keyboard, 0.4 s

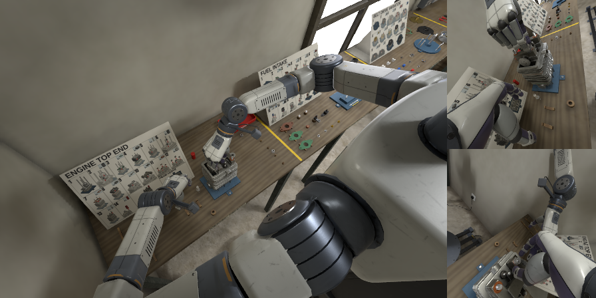R -19 722 394, 0 100 0, -61 0 -80, 13, tips 15 27 124, 15 66 125, 6 44 74, -10 40 66, -21 39 59. L -152 781 296, 0 100 0, -22 0 -98, 81, tips 15 2 124, 24 -95 125, 6 -95 125, -10 -40 66, -22 -39 59. Base. Camera 950, 0 84 54, 100 0 0

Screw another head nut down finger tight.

R> q7 x1
